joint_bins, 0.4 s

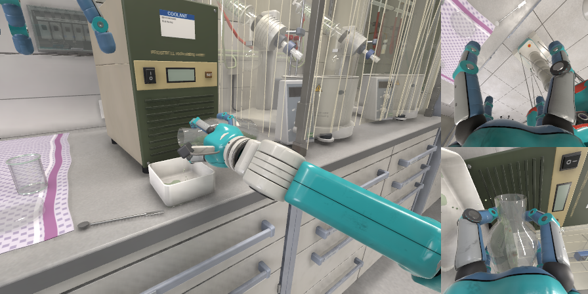R joints 9 24 -20 111 -35 -35 111, 564 -267 112, 100 0 0, 0 -81 58, 82, tips 0 -37 122, 25 0 123, 0 59 123, -67 0 120. L joints 107 26 -71 82 -73 96 -10, 419 -12 273, 0 0 -100, 0 -100 0, 126, tips 0 73 123, 73 0 123, 0 -73 123, -73 0 123. Torso joints 511. Camera 155 -51 246, 79 -51 -33, -54 -84 0

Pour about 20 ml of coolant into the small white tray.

128 128 128 128 128 128 128 136 128 128 128 128 128 128 128 128 128 128 128 128 128 128 128 128 128 128 128 255 128 128 128 128 128 128 128 128 128 128 128 128 128
